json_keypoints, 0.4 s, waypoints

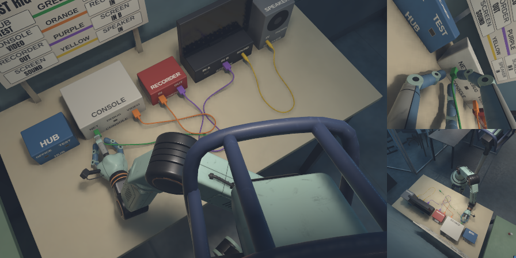R 571 243 38, 96 -17 -22, -4 -87 49, 25, tips 0 -21 146, 17 10 146, -17 10 146. Base. Camera 10 304 1113, 34 -26 -90, -65 -76 -2
{"arm": {"points": [456.0, 263.9, 64.5, 572.1, 262.7, 26.8, 570.2, 223.8, 48.7], "thumb": [0.0, -21.1, 146.4], "index": [17.3, 10.2, 146.3], "middle": [-17.3, 9.7, 146.2]}, "base": [0.0, 0.0, 0.000]}

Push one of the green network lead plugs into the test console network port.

{"arm": {"points": [446.4, 284.7, 97.1, 555.0, 285.2, 41.0, 556.6, 244.4, 62.8], "thumb": [0.0, -20.8, 146.9], "index": [19.3, 11.4, 146.9], "middle": [-18.9, 10.9, 146.2]}, "base": [-0.3, 0.0, 0.000]}
